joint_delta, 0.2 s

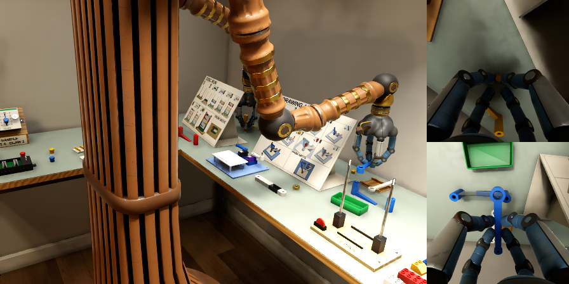R joints -8 19 23 93 -7 -107 -62, 672 -345 138, 5 -1 -100, 71 71 3, 20, tips 0 -20 178, 20 1 179, 2 20 178, -19 -1 178. L joints -10 70 118 53 91 56 134, 762 437 44, 0 0 -100, -100 -5 0, 24, tips 0 22 179, 22 0 179, 0 -22 179, -22 0 179. Torso joints 528. Base. Camera -525 -964 652, 57 74 -36, 80 -59 4

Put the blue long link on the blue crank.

R490425496622530462479485t500505498i492495496m496493497r507505497 L500500500500500499501501t500500500i500500500m500500500r500500500 B500500500
